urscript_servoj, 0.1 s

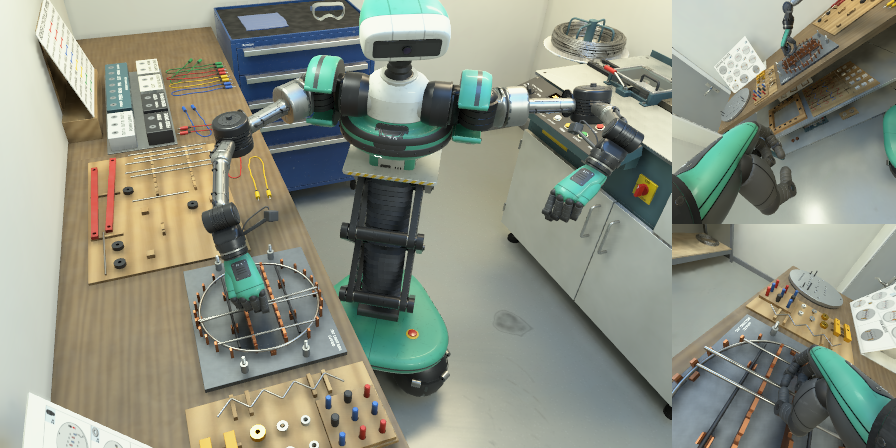R joints 89 40 -83 62 102 -57 -11, 653 -198 51, -16 15 -98, 85 52 -5, 0, tips 18 38 106, 19 52 108, 7 44 64, -10 43 57, -22 42 52. L joints 89 106 -66 110 122 -75 -42, 371 420 195, 1 0 -100, -68 73 -1, 5, tips 18 -32 106, 18 -61 108, 6 -44 74, -10 -41 66, -22 -39 59. Torso joints 248. Base. Camera 1446 130 965, -76 -16 -63, -22 98 1
servoj([1.5528, 0.6984, -1.4561, 1.0747, 1.7849, -0.9970, -0.1996]) # right
rq_move(255) # right
set_thumb([0.018, 0.038, 0.106]) # right
set_index([0.019, 0.052, 0.108]) # right
set_middle([0.007, 0.044, 0.064]) # right
set_ring([-0.010, 0.043, 0.057]) # right
set_little([-0.022, 0.042, 0.052]) # right
servoj([1.5493, 1.8574, -1.1600, 1.9271, 2.1376, -1.3168, -0.7332]) # left
rq_move(242) # left
set_thumb([0.018, -0.032, 0.106]) # left
set_index([0.018, -0.061, 0.108]) # left
set_middle([0.006, -0.044, 0.074]) # left
set_ring([-0.010, -0.041, 0.066]) # left
set_little([-0.022, -0.039, 0.059]) # left
set_torso([0.248])
set_base([0.000, 0.000, 0.0000])

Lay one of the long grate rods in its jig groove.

servoj([1.5485, 0.6923, -1.4595, 1.0746, 1.7718, -0.9795, -0.1981]) # right
set_thumb([0.018, 0.042, 0.105]) # right
set_index([0.020, 0.049, 0.106]) # right
set_middle([0.007, 0.045, 0.065]) # right
set_ring([-0.010, 0.043, 0.056]) # right
set_little([-0.021, 0.041, 0.052]) # right
rq_move(240) # left
set_middle([0.006, -0.043, 0.074]) # left
set_ring([-0.010, -0.040, 0.065]) # left
set_little([-0.021, -0.040, 0.058]) # left
set_base([0.000, 0.000, -0.0001])
